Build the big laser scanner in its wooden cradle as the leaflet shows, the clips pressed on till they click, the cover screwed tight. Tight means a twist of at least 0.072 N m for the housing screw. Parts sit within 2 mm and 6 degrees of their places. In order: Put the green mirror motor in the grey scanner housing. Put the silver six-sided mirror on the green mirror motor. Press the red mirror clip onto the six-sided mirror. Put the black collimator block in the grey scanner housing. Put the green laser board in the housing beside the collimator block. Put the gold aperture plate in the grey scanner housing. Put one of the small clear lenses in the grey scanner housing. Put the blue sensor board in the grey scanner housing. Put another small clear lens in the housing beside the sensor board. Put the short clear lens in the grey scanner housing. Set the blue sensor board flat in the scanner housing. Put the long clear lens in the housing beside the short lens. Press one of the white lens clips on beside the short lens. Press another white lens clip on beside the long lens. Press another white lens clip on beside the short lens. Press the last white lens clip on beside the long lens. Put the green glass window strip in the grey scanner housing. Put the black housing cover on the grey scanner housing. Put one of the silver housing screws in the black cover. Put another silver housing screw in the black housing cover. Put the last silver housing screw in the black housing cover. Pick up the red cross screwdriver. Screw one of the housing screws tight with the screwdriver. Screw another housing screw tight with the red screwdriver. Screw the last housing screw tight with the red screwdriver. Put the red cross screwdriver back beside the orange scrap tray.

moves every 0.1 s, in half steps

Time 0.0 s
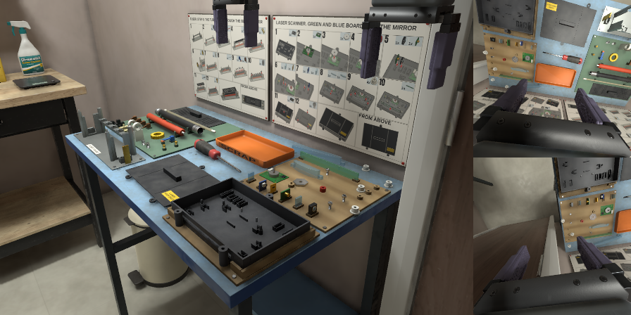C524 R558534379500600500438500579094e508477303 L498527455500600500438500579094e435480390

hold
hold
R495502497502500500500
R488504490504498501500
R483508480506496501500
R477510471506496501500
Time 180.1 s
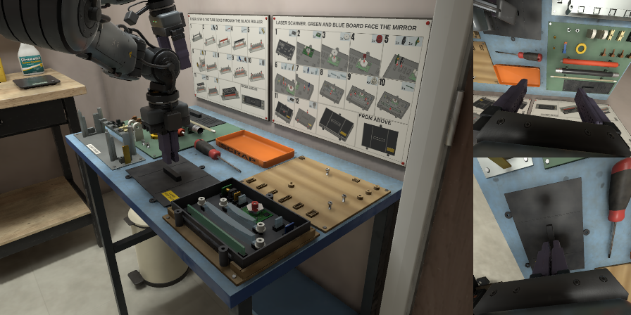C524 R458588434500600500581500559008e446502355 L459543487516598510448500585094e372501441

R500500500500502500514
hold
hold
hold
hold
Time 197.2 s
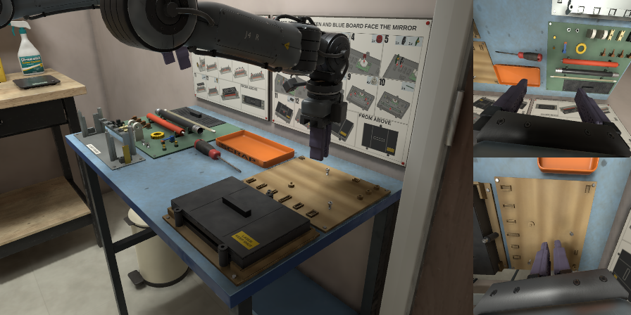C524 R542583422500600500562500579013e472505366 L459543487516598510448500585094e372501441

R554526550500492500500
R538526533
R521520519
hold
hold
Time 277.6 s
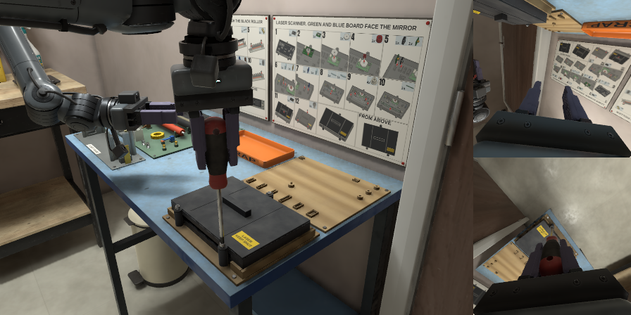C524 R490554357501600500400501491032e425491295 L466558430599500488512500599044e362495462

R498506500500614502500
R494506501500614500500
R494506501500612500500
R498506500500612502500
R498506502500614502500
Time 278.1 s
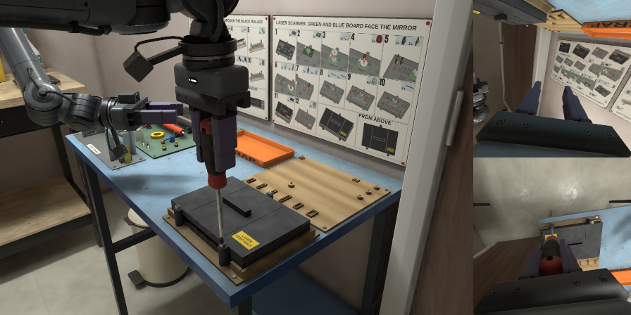C524 R490554357500600500445500583032e432492291 L466558430599500488512500599044e362495462

R498506502500614502500
R496506503500612500500e540508496
R496506503500614500500
R501506504500614502500
R497506505500614500500
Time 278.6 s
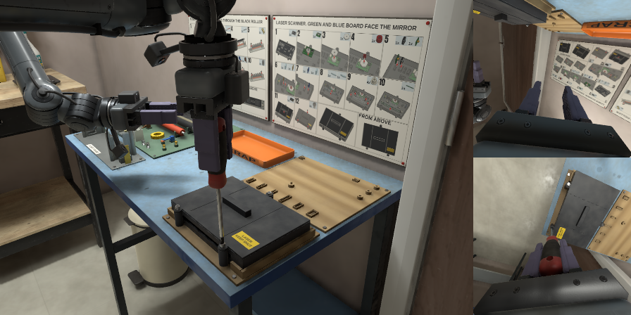C524 R490554358500600500547500589032e444494289 L466558430599500488512500599044e362494461

R499506504500612500500
R501506504500612500500e507506507
R498504502502606500500
R500498500502566500500e492500501
R498492500502516500500
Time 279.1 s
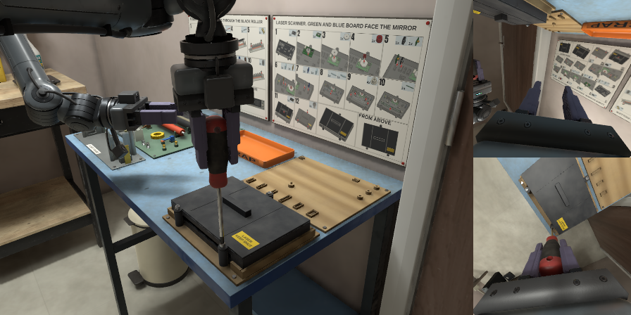C524 R490554358500600500596500527032e449495289 L466558430599500488512500599044e362495462

R496490503500458500500
R498494502500410500500
R500498502500390502500
R500500500500388502500
R499500496502388500500
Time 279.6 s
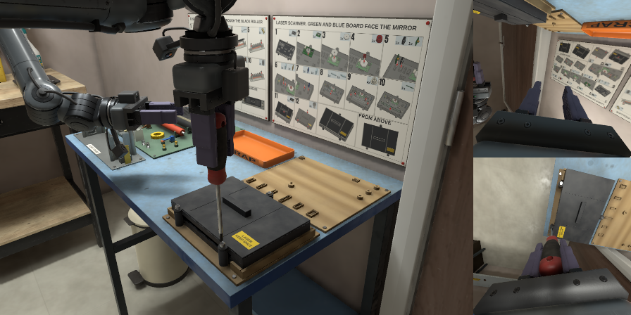C524 R490553358500600500541500591032e443494289 L466558430599500488512500599044e362495462

R499500494502388500500
R498500498500388500500
R498500500500388498500
R500500498500388498500
R500500498500388500500
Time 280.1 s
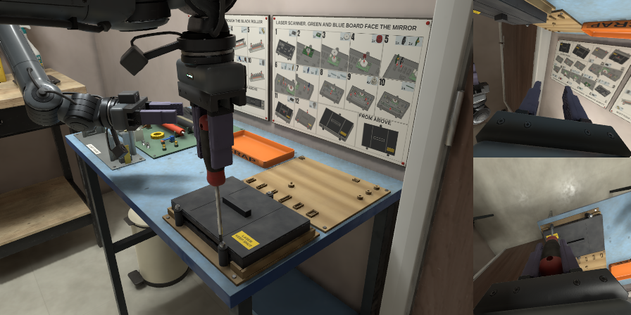C524 R489553357500600500440500580032e432492291 L466558430599500488512500599044e362495462

R500498498500388500500
R502498498500388500500
R504500497500388500500e475498518
R502500500500388500500
R502500500500388500500
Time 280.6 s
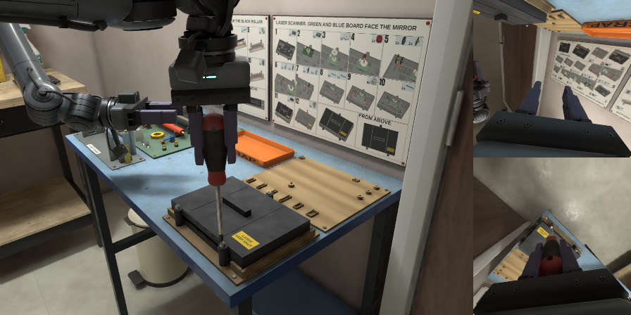C524 R490553357500600500401500485032e424491295 L466558430599500488512500599044e362495462

R504500499500388500500
R502500500500388500500
R502500502500388500500
R502500502500388500500
R503500504500388500500e486502527
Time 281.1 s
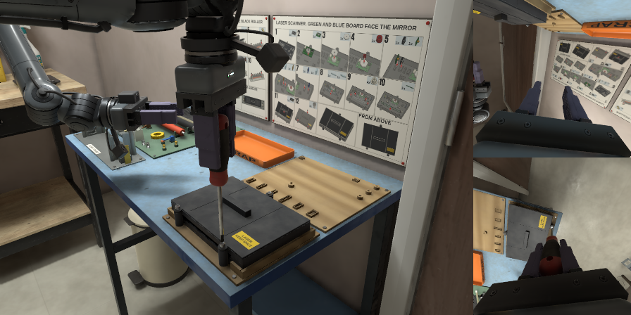C524 R490553357500600500466500406032e419492302 L466558430599500488512500599044e362495462

R500500502500388500500
R500500502500396500500e488502526
R500498502500436500500
R500498500500478500500
hold
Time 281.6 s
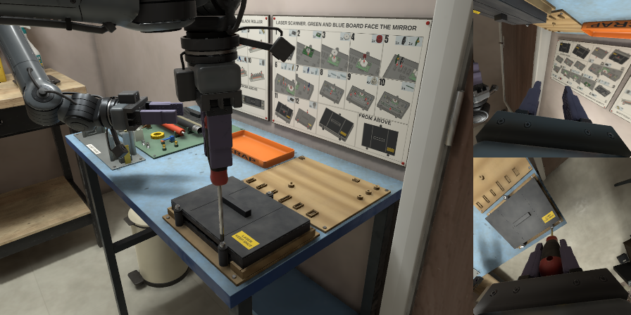C524 R490553358500600500526500403032e417492307 L466558430599500488512500599044e362494461

R500500500
hold
hold
R500508500
R500514500500508500500
R500510500500548500500
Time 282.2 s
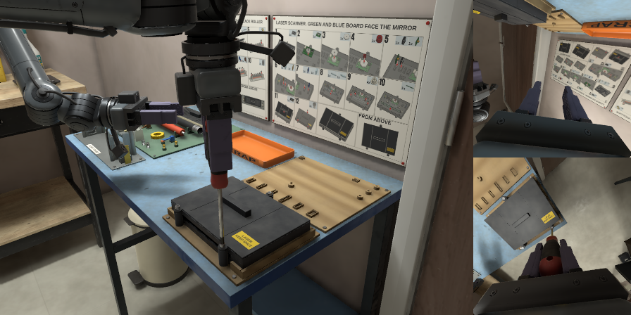C524 R491555358500600500519500402032e418492307 L466558430599500488512500599044e362494461

R500506500500590500500
R497506496502608500500e508496470
R497506494502614500500
R498506498500614500500
R496506501498616500500
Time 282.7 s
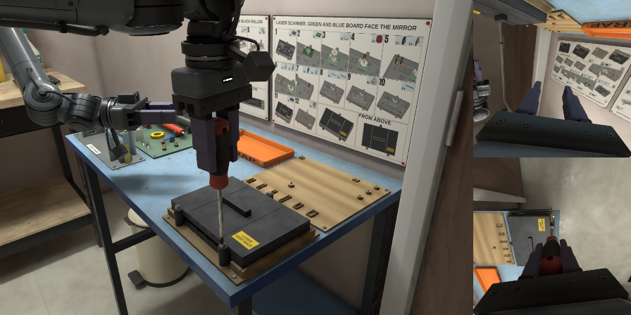C524 R490555357500600500426500433032e420492300 L466558430599500488512500599044e362495462

R496506499500614500500
R495506497500614500500
R494506499500616500500
R494506503498614500500
R496506499500612502500
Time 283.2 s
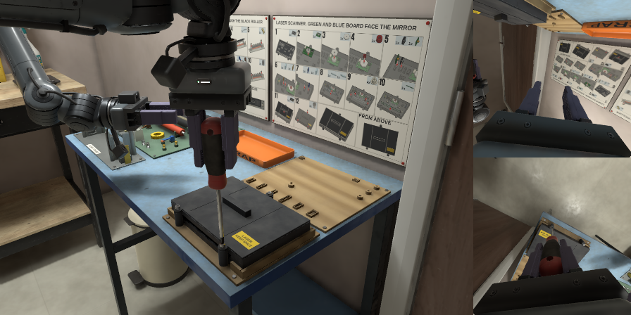C524 R490555357500600500409500542032e427492294 L467558430599500488512500599044e362495462

R496506501500614502500
R492506501500616500500
R496506501500614502500e535508492
R497506505498614502500
R495506505500614502500
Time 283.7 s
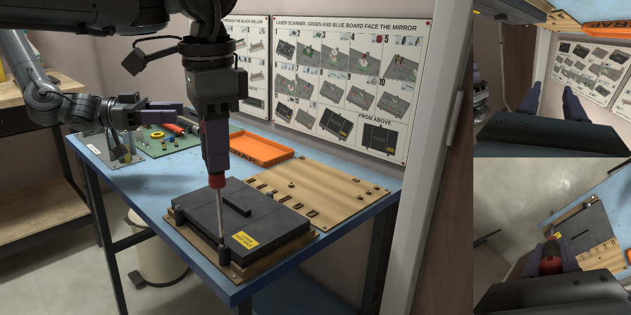C524 R490555358500600500484500599032e437493290 L467558430599500488512500599044e362495462

R497506505500614502500
R499506504500614502500
R498506502502614502500
R496506503502614500500
R496506503502614500500e513506508
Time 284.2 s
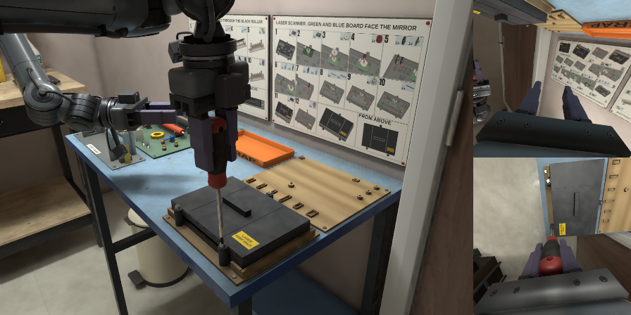C524 R490555358501600500579500562032e447494289 L466558430599500488512500599044e362495462

R500506502502606502500e506506511
R501498504500566502500e509502503
R497492505500516500500
R494492503502458500500
R496496501502410502500
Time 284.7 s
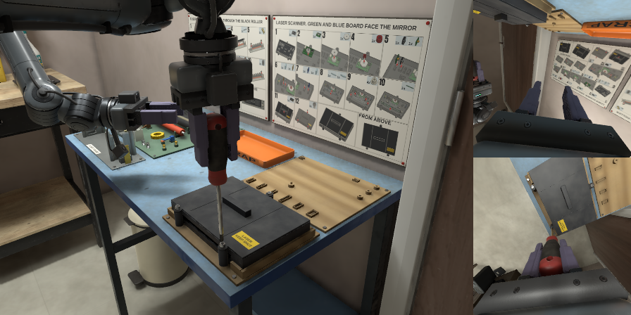C524 R490554358500600500587500549032e449494288 L466558430599500488512500599044e362495462

R494498501500392500500
R498498498500388498500
R502500498500388500500e464496504
R500500498500388502500
R500500498500388500500
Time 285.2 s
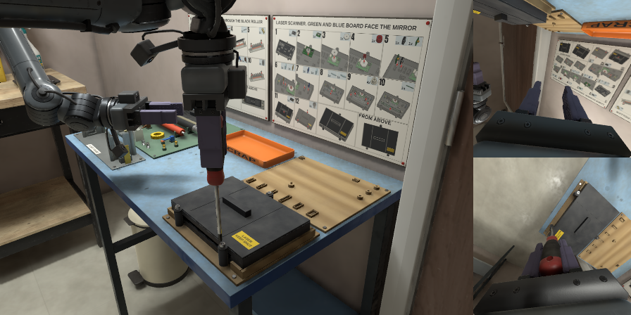C524 R489553358499600500499500600032e439493289 L466558430599500488512500599044e362495462

R499500496500388500500
R501500494502388500500
R501500496502388500500
R502500498500388500500e479494507
R504498497500388498500
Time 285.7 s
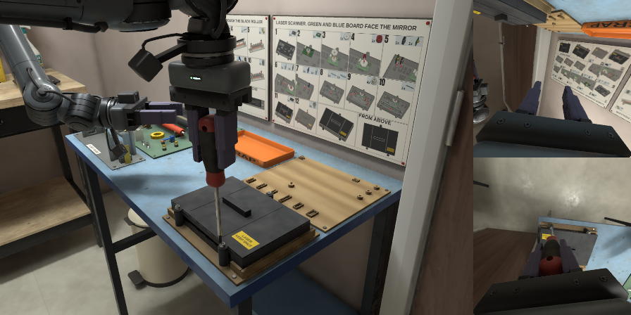C524 R489554357500600500412500548032e429492292 L466558430599500488512500599044e362494462

R502498500500388498500
R502500500500388500500
R504500499500388500500
R502500500500388500500
R502500500500388500500
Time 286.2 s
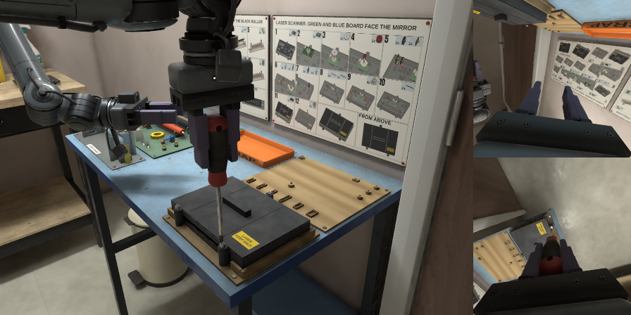C524 R490553357500600500416500446032e422491297 L466558430599500488512500599044e362494461

R504500501500388500500
R503500506500388500500
R503500504500388500500
R500500502500388500500
R498500500502396500500
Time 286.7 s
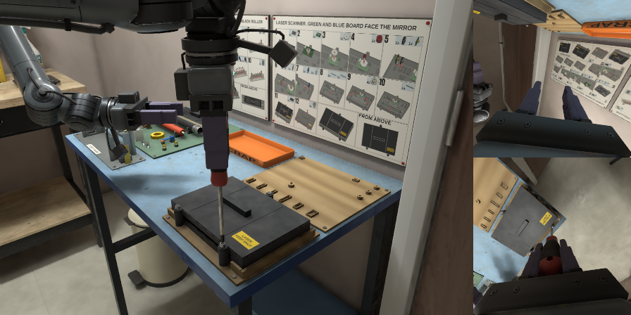C524 R490554358500600500507500400032e418492305 L466558430599500488512500599044e362494461

R500498498502436500500
R500498502500478500500
hold
hold
R500508498
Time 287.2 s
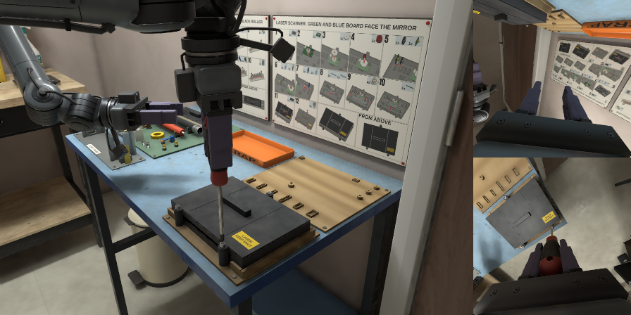C524 R490554358500600500526500403032e417492307 L466558430599500488512500599044e362494461

R500514498500508500500
R502510498500548500500
R500506498500590500500
R499506496500610500500e515498465
R497506496500614500500
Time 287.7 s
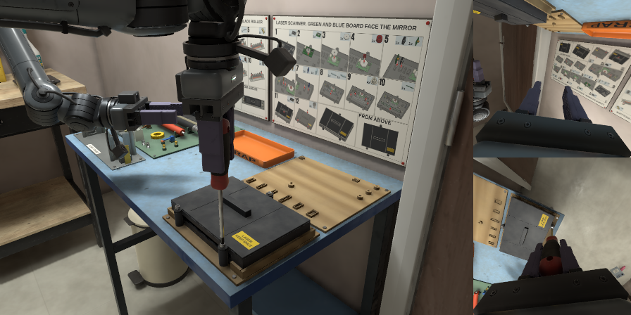C524 R491555357499600500460500408032e418492304 L466558430599500488512500599044e362495461

R497506496500614500500
R495506497500614500500
R496506499498614500500
R494506501498614500500
R494506501498614500500
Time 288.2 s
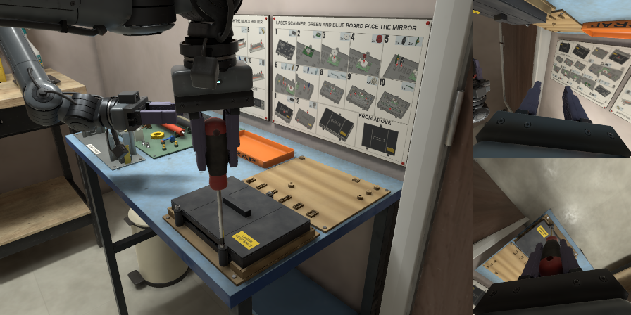C524 R490555357500600500400500491032e424491296 L466558430599500488512500599044e362495462

R494506499500614500500
R496506499500614502500
R496506501500614502500
R496506503498614502500
R496506503500614502500
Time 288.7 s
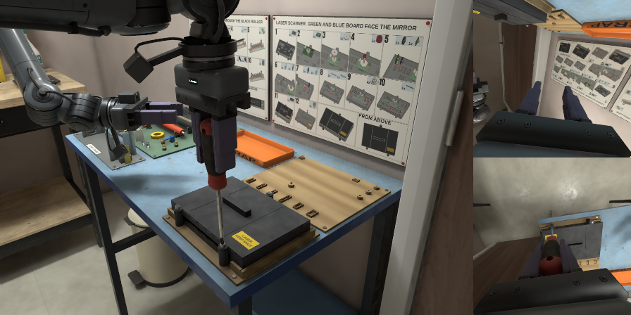C524 R490555357500600500444500583032e432492292 L466558430599500488512500599044e362495462

R494506503500614500500
R494506503500614500500e538508496
R499506504500614502500
R499506504500614502500
R498506502502614502500
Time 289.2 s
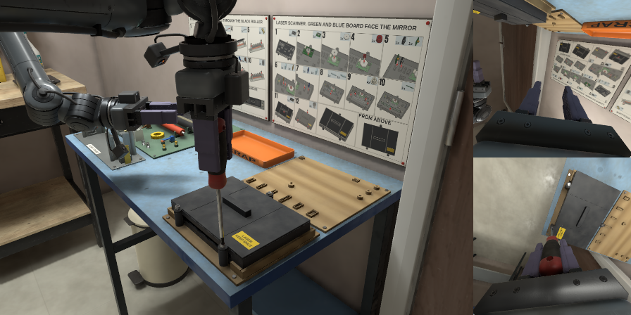C524 R490555358500600500546500589032e444494289 L467558430599500488512500599044e362494461

R496506503502614500500
R499506504500614500500e517506505
R503506504500606502500e493506509
R498498502502566500500
R498492500502518500500
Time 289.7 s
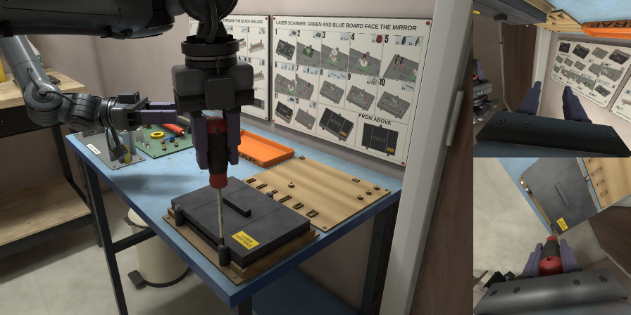C524 R490554358500600500596500528032e449495288 L466558430599500488512500599044e362495462

R496492501502458500500
R498494502500412502500
R494498499500392500500
R499500496502388500500
R498500498500388500500
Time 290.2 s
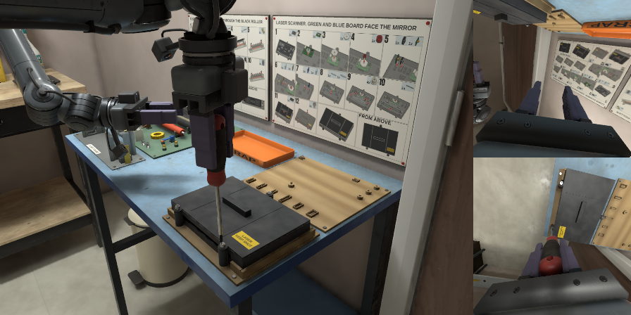C524 R489554358499600500542500591032e440494289 L466558430599500488512500599044e362495462

R496500499500388498500
R499500496500386498500
R499500496500388500500
R502500498500388500500
R502500498500388500500
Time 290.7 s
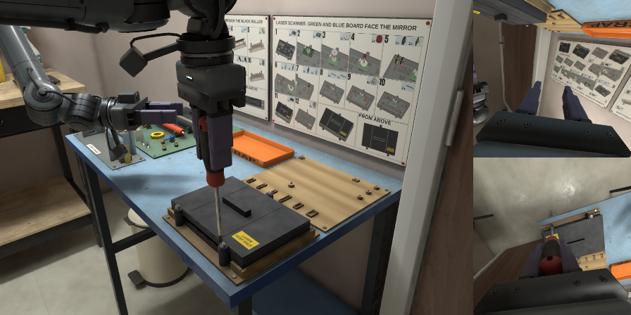C524 R489554357500600500440500580032e431492291 L466558430599500488512500599044e362495462

R502500498500388500500
R504498497500388500500
R504498497500388500500
R504500499500388500500e480498517
R504500501500388500500
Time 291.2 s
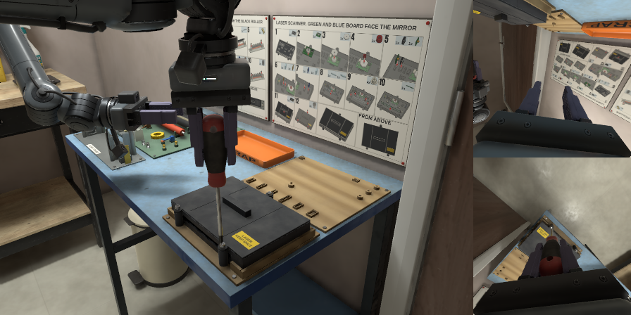C524 R490554357500600500401500485032e423491296 L466558430599500488512500599044e362495462

R504500501500388500500
R502500502500388500500
R502500502500388500500
R502500500502388500500
R502500500502388500500
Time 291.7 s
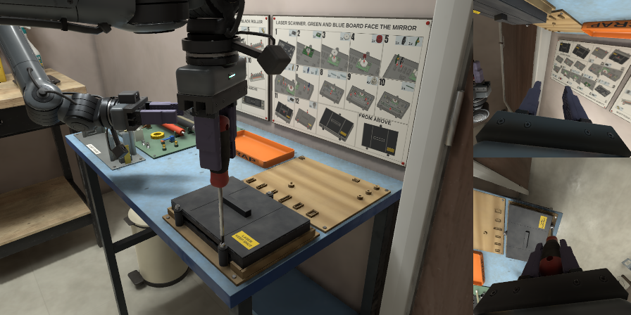C524 R490554357500600500465500406032e418492304 L466558430599500488512500599044e362495462

R501500504500388500500
R502498502500396500500
R500498502500436500500
hold
hold
